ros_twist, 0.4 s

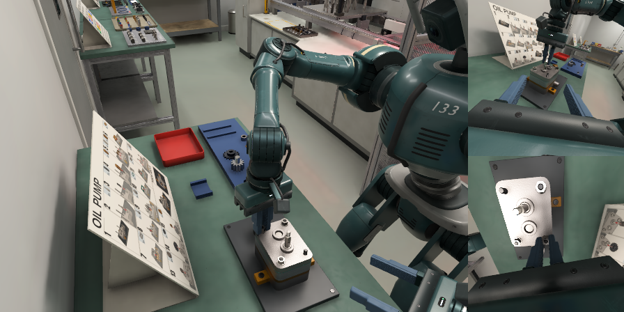R 496 13 104, 1 0 -100, 99 14 1, 12. L 395 219 138, 45 -88 -13, -89 -45 -1, 75. Base. Camera 725 447 631, -29 -76 -57, -93 37 -2

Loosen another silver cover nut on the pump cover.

right_twist: {linear: {x: 0.001, y: 0.000, z: 0.000}, angular: {x: -0.02, y: -0.01, z: 2.10}}
right_gripper: {position: 0.006}
left_twist: {linear: {x: 0.000, y: 0.000, z: 0.000}, angular: {x: 0.00, y: 0.00, z: 0.00}}
left_gripper: {position: 0.075}
cmd_vel: {linear: {x: 0.000, y: 0.000}, angular: {z: 0.000}}
